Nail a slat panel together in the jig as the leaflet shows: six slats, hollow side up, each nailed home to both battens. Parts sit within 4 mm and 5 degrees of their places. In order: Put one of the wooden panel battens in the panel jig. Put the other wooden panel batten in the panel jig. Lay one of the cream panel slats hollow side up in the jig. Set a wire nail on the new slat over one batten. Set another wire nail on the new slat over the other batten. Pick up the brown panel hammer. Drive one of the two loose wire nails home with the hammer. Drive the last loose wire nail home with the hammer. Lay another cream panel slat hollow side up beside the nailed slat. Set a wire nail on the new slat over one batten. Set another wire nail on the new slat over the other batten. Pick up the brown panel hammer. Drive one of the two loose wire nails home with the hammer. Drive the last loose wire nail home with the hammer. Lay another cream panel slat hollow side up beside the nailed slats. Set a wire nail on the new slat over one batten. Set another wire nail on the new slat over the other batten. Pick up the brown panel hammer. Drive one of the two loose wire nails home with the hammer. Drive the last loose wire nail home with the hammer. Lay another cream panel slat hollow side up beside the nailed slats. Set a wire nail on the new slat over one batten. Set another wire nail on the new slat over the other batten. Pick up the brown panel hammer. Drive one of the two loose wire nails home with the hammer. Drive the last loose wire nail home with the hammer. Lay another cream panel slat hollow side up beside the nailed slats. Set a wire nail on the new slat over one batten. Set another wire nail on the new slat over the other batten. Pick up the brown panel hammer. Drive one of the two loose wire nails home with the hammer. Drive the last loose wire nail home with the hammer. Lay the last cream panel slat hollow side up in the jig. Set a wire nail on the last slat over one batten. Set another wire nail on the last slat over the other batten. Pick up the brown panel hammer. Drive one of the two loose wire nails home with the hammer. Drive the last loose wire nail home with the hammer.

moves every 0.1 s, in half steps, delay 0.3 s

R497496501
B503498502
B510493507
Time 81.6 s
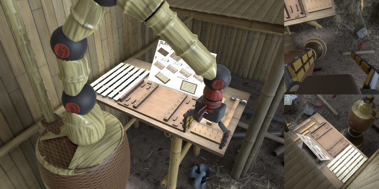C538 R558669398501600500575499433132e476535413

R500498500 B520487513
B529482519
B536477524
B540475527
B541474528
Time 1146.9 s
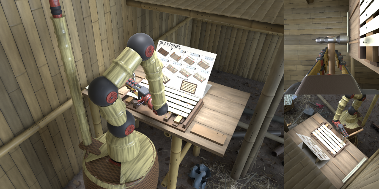C538 R477696531434494575498600506023e497601455

R502450489502500504500
R485628502479500476500
R497540503497500497500
R515360486523500523500
R503452487502500504500
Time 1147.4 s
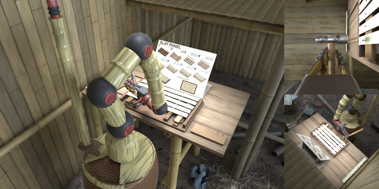C538 R475702530433500575503600502023e496600454

R483628501477498477500
R496538504497500497500
R515358489524500521500
R505450488502500504500
R486626501479500479500
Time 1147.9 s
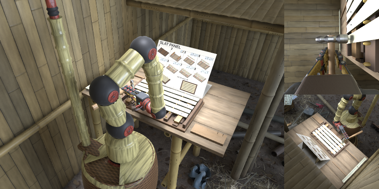C538 R474708530433503574505600500023e501605460

R496538502497500500500e514528518
R513360488523500523500
R504450490503500503500
R486626501477500477500
R497536503496500499500
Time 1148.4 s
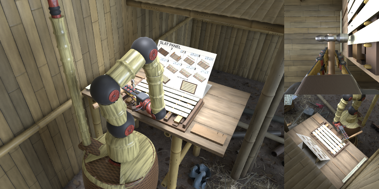C538 R475702531434497575500600504023e501607460

R515358486523500523500
R504452490502500504500
R485626502477498477500
R496538502497500497500
R515358486524500521500
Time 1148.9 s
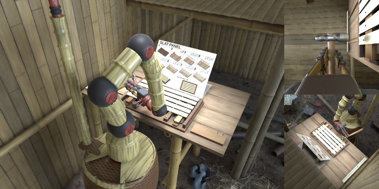C538 R476693530434493575497600507022e497602455

R505450488502500504500
R486626504477500477500
R497538503496500499500
R515358486524500521500
R505452488502500504500
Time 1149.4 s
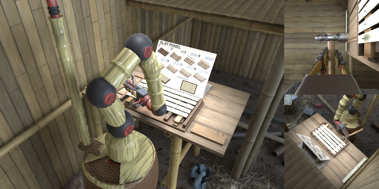C538 R475697529434497575501600505022e496600454

R486628501477500477500
R496538502496500499500
R516334485527500524500
R514314475524498524500
R500412479
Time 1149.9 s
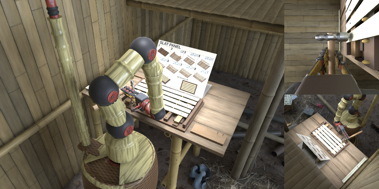C538 R473711530433503574505600501024e501606460

R501482496507498507500
hold
hold
hold
hold
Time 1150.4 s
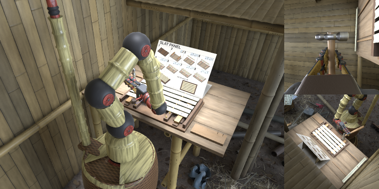C538 R475685527434485574492599513022e494598452

hold
R501494499
hold
R503494497
R521496494500500497500
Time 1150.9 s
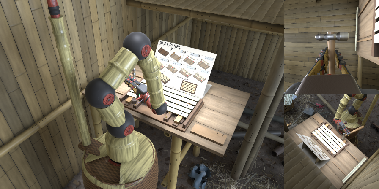C538 R475685527434484573491599513022e494598452

R543496493498500496500
R575494491494500495500
R597494490491500495500
R608496489491500492500
R610496490491502492500
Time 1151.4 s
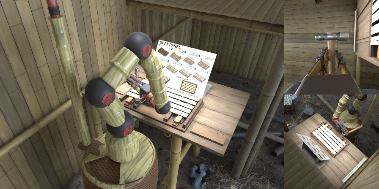C538 R481685527433487573493599512022e496598451

R608496489490502491500
R610496487488500492500
R610496487490500494500
R611498489491502492500
R610500487488502489500
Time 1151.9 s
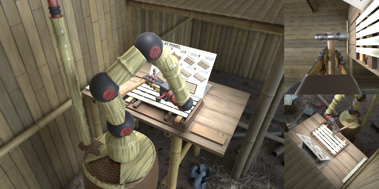C538 R509685524433499574500600501022e505597449

R610502485485500487500
R608504483482500481500
R608506483479500479500
R608506481477500477500
R608508481477500477500
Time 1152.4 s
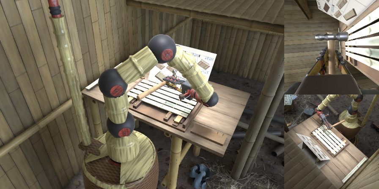C538 R539687521433514573509599489022e517599448

R608510481479500476500
R608510481479498476500
R608510481479498476500
R608508481477500477500
R606508479477500477500
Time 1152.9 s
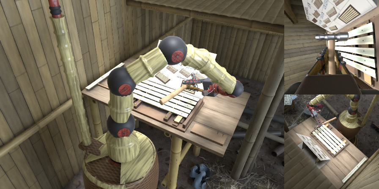C538 R568690515437541566528591470022e527601447

R606508479477500475500
R608510483477500475500
R607514488477500475500
R600520495477498475500
R591524503478496473500
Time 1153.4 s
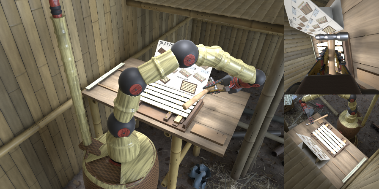C538 R596694510447565554546576453022e538605449

R577526509478492470500
R565526514477490469500
R555526519477490469500
R555528522480490469500
R555532525480488469500
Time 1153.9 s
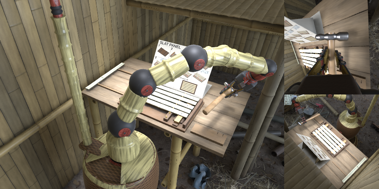C538 R621701510461585536563553442022e549613455

R556534528478488470500
R554534529477488469500e513542549
R551536527480488469500
R544542523483490471500
R537548519486492477500
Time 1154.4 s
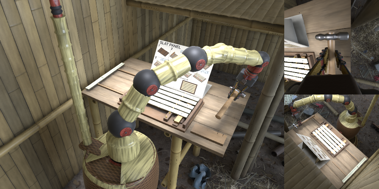C538 R634710515480597516577526442022e552620465

R522556511491496486500
R507560507
R500544500
R497524500
R497504500
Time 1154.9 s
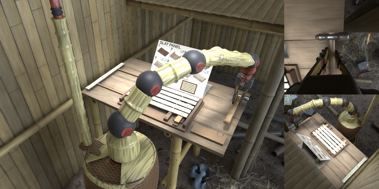C538 R645725521499600500584501446022e554629474

hold
hold
R497500500500500500520
hold
hold
hold
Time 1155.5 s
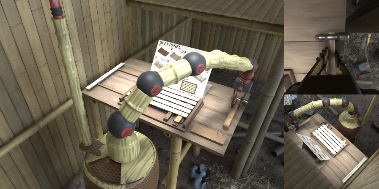C538 R645731521499600500584500446022e555631475

hold
hold
hold
hold
hold
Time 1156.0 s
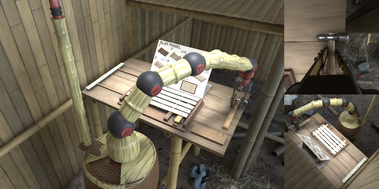C538 R645731521500600500584500446035e555632475

hold
R496484499
R497468500
R503448508
R510438516500502500500
R511448521500504500500
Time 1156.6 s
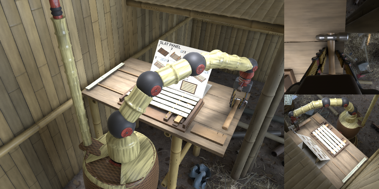C538 R645730521499600500584501446042e555631475

R511468518
R505486510500502500500
R500492503
hold
hold
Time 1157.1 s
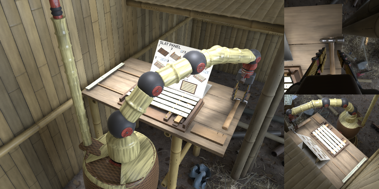C538 R648719525499600500583500444042e556631477

hold
hold
R497496500
hold
hold
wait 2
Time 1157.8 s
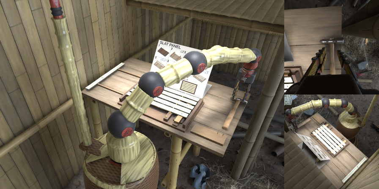C538 R648718526499600500583500444042e556631477

hold
R494496500
hold
R494496500
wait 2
R500510497
R502526494
R501540496
R501538499
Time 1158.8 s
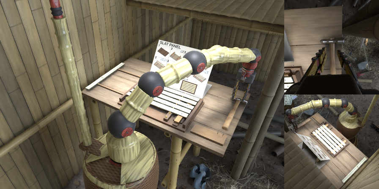C538 R648718526500600500583500444042e556631477

R497536500
R496528499
R496516499
hold
hold
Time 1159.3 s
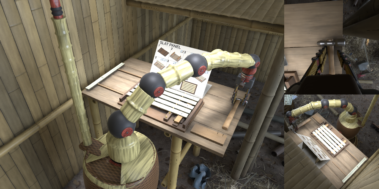C538 R649728525499600500583501444042e558635477

R497494497500500500460
R497496497500500500460
R497496500500500500460
R497496500
R497494500499500499462
hold
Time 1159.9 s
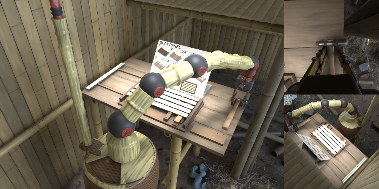C538 R649730525499600500583501444042e558636477

R496496499501500499500
hold
hold
hold
hold
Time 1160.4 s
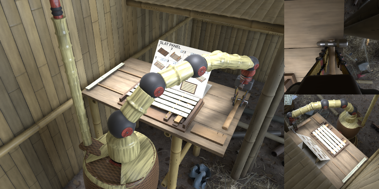C538 R649730525500600500583500444024e558635478

hold
R499474499
R496452499
R490422494503502503500
R475408486506504508500
R460418478514506515500
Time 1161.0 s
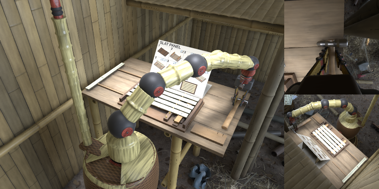C538 R649729525500600500583500444024e558635477

R446438471520508523500
R437452466523510528500
R435452464523510531500
R435454464522510530500
R434454466523510528500
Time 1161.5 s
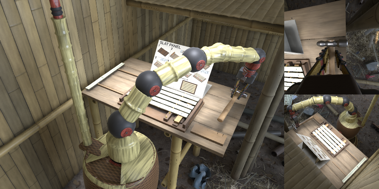C538 R640711521488599512579517441024e554624471

R431456469523510528500
R429458472525510530500
R426460478523508528500
R418464484523506528500
R405464493523504528500
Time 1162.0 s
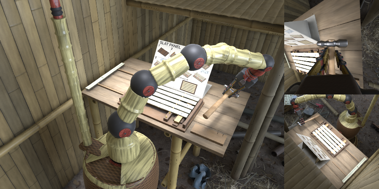C538 R623701512466588534565548441024e550614458

R394468502524504527500
R390472510523502523500
R388476516523502523500
R388478518523500523500
R388480518524500524500
